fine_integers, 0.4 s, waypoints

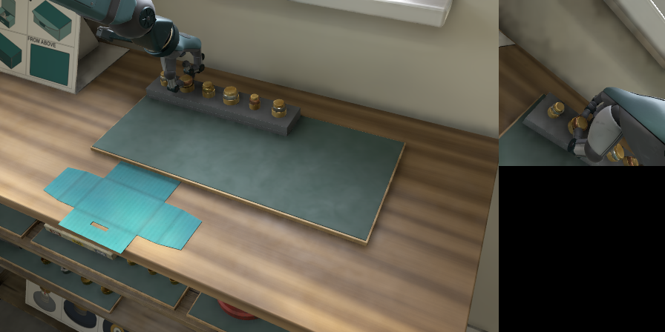R 686 71 45, 0 0 -100, 100 9 0, 12, tips 17 28 107, 17 65 108, 6 44 68. Camera 170 -525 584, 53 46 -71, 62 -79 -5
68567,7099,4479,-21224,-23144,-12,1154,1744,2776,10673,1744,6497,10796,630,4364,6778

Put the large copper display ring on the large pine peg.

68527,7088,3970,-21249,-23149,-26,887,1734,2876,10610,1848,6101,10660,630,4359,6701
